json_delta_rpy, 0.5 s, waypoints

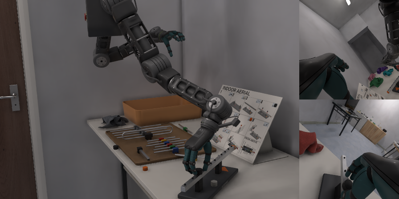R 255 -670 97, -2 -2 -100, -91 -41 2, 36, tips 15 21 124, 24 71 125, 6 72 126, -10 41 66. L 359 122 459, 25 -66 -71, -24 67 -70, 96, tips 15 12 123, 21 -106 124, 4 -106 125, -13 -107 122. Base. Camera -70 -1809 579, 14 97 -20, 99 -15 -4

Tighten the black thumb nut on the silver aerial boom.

{"right": {"position": {"x": 0.8, "y": 0.8, "z": 5.7}, "rotation": {"roll": 0.2, "pitch": 0.2, "yaw": 44.5}, "thumb": {"thumb_x": 0.2, "thumb_y": 0.1, "thumb_z": 0.0}, "index": {"index_x": 0.0, "index_y": -0.4, "index_z": 0.0}, "middle": {"middle_x": 0.0, "middle_y": -0.2, "middle_z": -0.1}, "ring": {"ring_x": 0.0, "ring_y": 0.0, "ring_z": 0.2}}, "left": {"position": {"x": 0.0, "y": -0.2, "z": 0.0}}, "base": {"forward": 0.0, "left": 0.1, "turn_left": 0.0}}
